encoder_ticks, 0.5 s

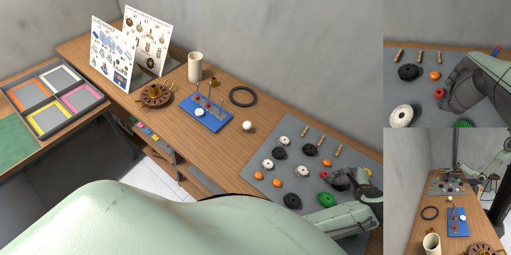R joints 33 18 98 26 -80 4, 649 -209 56, 17 39 -91, 91 -41 0, 21, tips 19 28 149, 20 84 150, 8 52 89, -13 49 80. Torso joints 658. Base. Camera 83 48 767, 42 38 -82, 67 -74 0
2421,2256,3161,2340,1136,2090,21,19,28,149,20,84,150,8,52,89,-13,49,80,658,0,0,2048

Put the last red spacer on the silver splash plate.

2403,2237,3139,2333,1182,2088,9,20,36,149,21,74,150,8,52,90,-13,48,80,658,0,0,2048
